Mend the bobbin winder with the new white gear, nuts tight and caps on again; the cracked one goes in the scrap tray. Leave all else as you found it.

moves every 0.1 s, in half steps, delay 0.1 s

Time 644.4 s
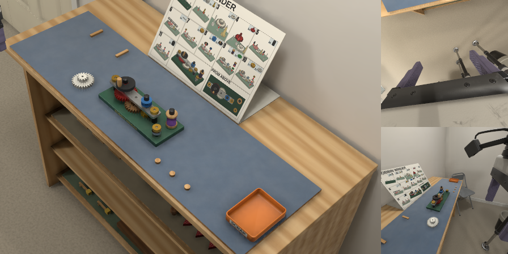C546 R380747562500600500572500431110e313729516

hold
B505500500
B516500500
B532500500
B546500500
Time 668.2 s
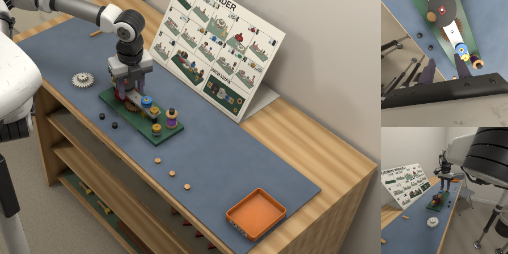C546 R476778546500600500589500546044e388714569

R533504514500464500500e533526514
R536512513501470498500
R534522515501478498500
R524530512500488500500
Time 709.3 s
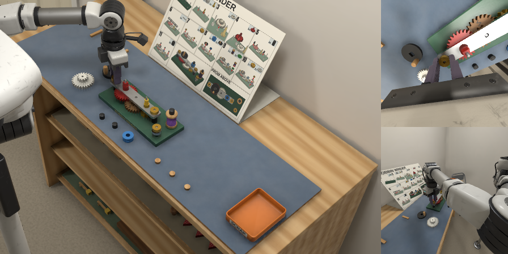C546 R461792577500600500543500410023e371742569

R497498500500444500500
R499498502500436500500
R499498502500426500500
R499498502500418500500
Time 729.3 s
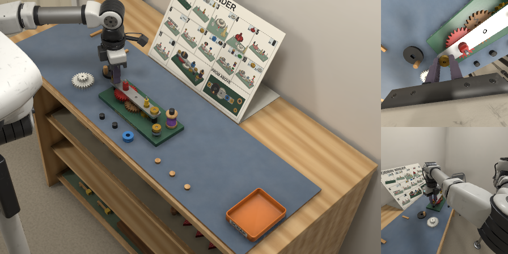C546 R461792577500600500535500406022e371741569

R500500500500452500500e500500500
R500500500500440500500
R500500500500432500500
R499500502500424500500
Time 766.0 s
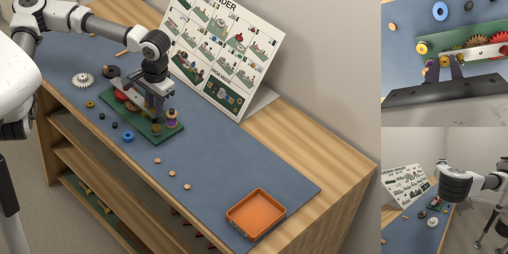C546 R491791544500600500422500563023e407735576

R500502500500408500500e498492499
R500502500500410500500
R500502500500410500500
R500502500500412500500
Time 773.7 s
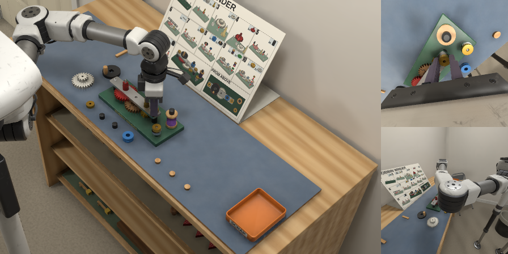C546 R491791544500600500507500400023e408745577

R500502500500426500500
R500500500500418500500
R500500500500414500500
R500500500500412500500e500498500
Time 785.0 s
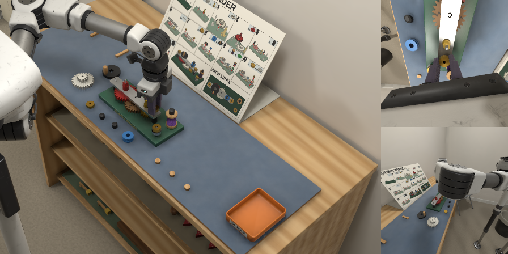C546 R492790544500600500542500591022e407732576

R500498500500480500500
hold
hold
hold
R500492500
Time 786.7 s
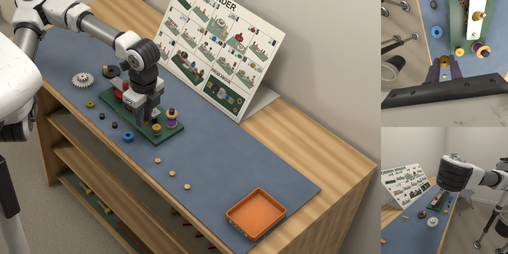C546 R485783522500600500565500576022e411728575

R494556482500518500500
R497558495
R498552499
R500544500500500500500
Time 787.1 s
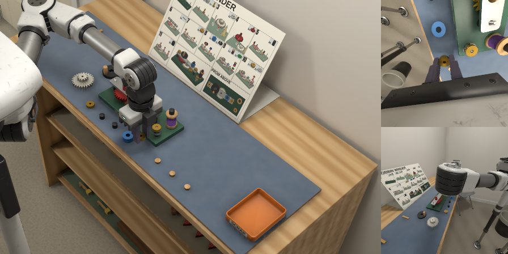C546 R484795519500600500573500568022e414733576

R500538500
R500530500
R499526502
R499520502
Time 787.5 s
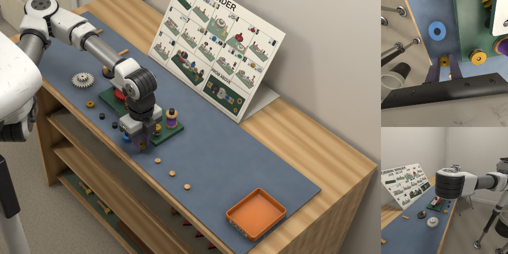C546 R484802519500600500573500568022e414737576

R500514500
hold
R500502500
hold
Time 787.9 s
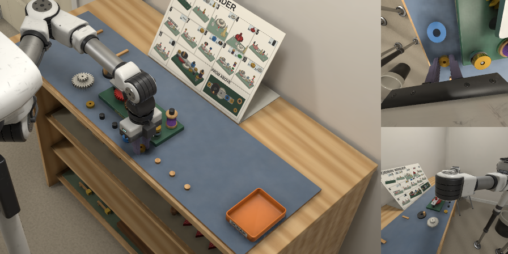C546 R484805519500600500573500568022e414738576

hold
R500500500500500500514
hold
hold
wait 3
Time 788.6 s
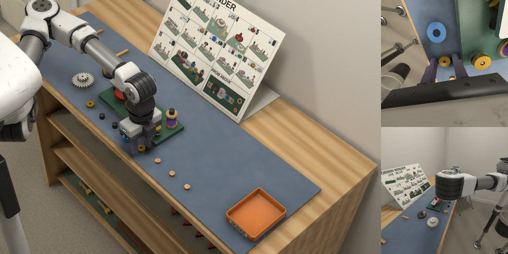C546 R484805519500600500573500568036e414738576

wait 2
R500488500
R502476501
R500464503
R500454500e496486499
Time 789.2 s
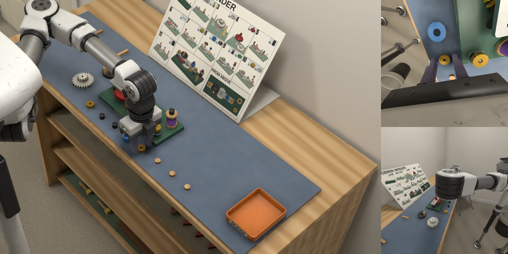C546 R484803519500600500573500568036e414737576

R500444497
R500436500500500500505
R497430510
R494428523
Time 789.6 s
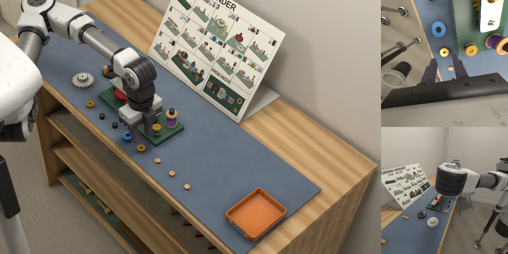C546 R484791519500600500573500568036e413732575

R492446545
R489468564
R488488575
R487498577500500500503
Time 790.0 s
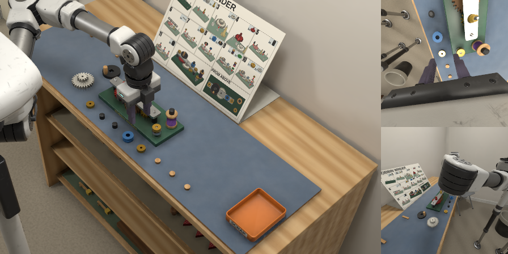C546 R482779528500600500573500568041e405728575

R488502578
R488500578
R488500578
R488504578
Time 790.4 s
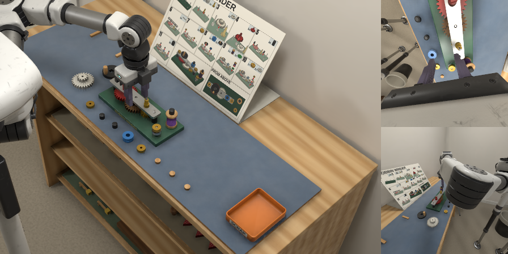C546 R479779544500600500573500568044e394731574

R489510568
R489516555
R492528535
R496540515
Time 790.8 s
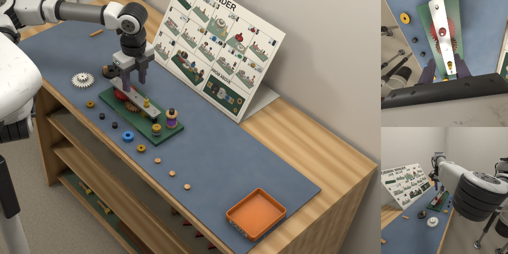C546 R476781559500600500573500568044e388734574

R500544503
R500540500
R501532498
R500526500
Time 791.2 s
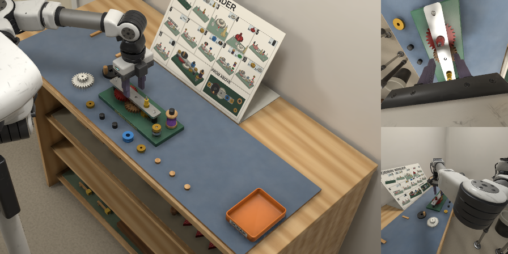C546 R476790561500600500573500568044e387738574

R501522498
R501516498
hold
hold
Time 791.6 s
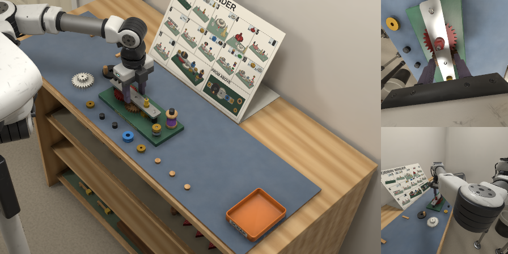C546 R476794560500600500573500568044e387740574

hold
R500502500500500500494
R500504500
hold
R500502500500500500495
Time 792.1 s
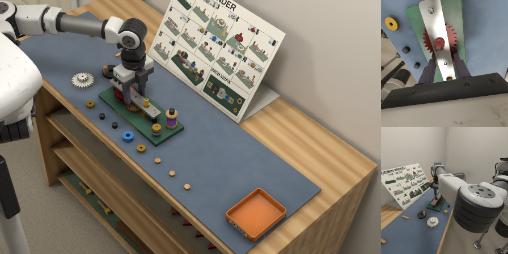C546 R476795560500600500573500568038e387741574

R500500500
R500500500500500500495
hold
hold
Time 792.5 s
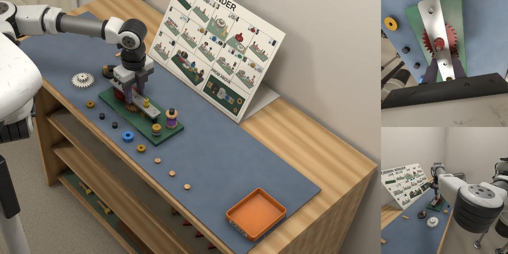C546 R476795560500600500573500568032e387741574

hold
R500498500500500500495
R500496503
R500494503
R500492503
R500490500
R500490500
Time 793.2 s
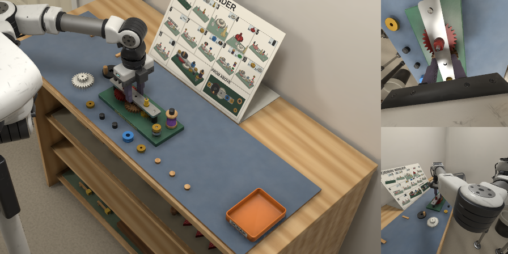C546 R476794561500600500573500568032e387740574

R500490500
R500490500
R498490499
R498490499
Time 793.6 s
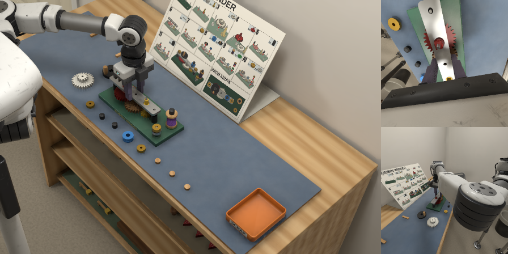C546 R476792561500600500573500568032e387739574

R500490500
R500490500
R500490500
R500490500
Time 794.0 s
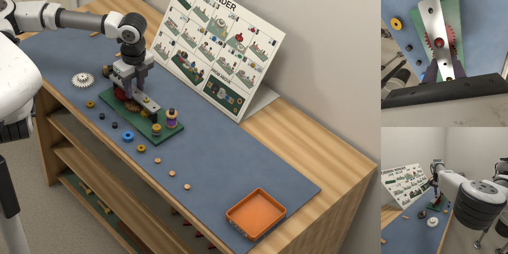C546 R476790561500600500573500568032e387738574

hold
hold
hold
R500492500
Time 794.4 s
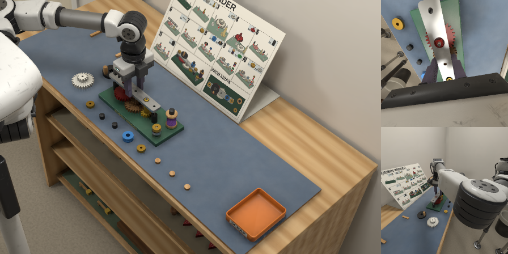C546 R476789561500600500573500568032e387738574

R500482500
R500470500
R499462502
R497458513
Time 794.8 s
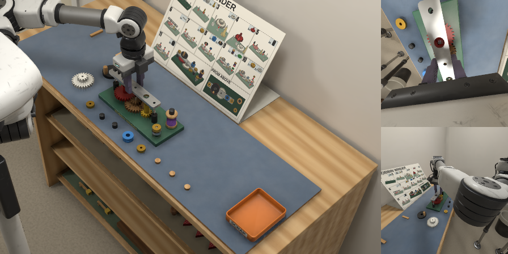C546 R476785561500600500573500568032e387736574

R491458526e494490498
R485474547
R478492562
R476504571
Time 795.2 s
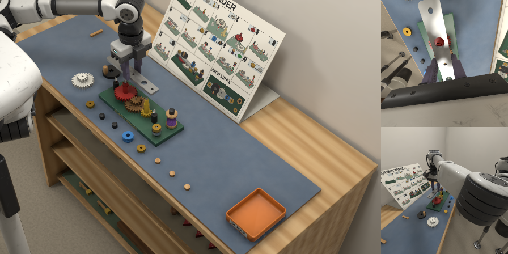C546 R474778568500600500573500568032e385733573

R476504574
R476504574
R475502572
R472498573
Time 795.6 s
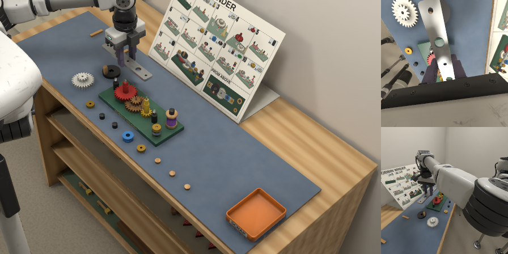C546 R468779583500600500573500568032e380735572

R470496571
R473500571
R477504569
R479504570
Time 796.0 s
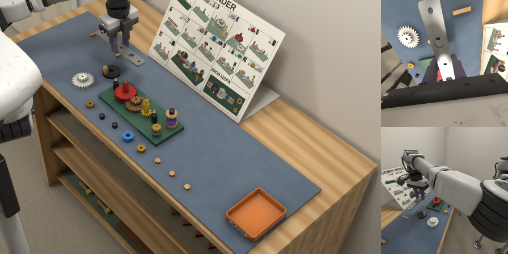C546 R463779599500600500573500568032e378736571

R478504572
R476504574
R475502572
R472500570
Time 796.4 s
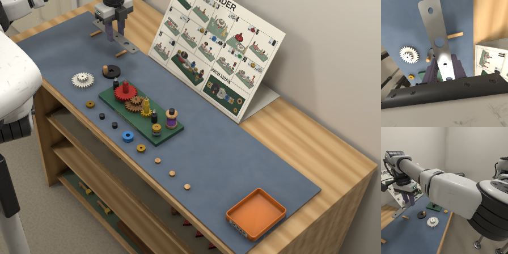C546 R458780614500600500573500568032e379736571

R470502568
R474510569
R480522569
R483536556
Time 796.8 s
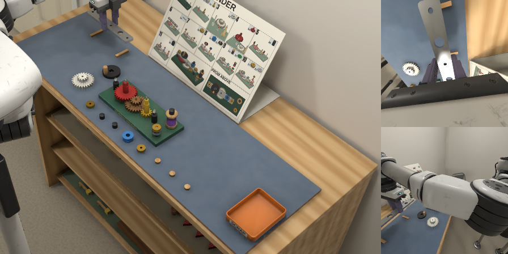C546 R452781629500600500573500568032e382736572

R488544540
R494548521
R497550510
R500546503
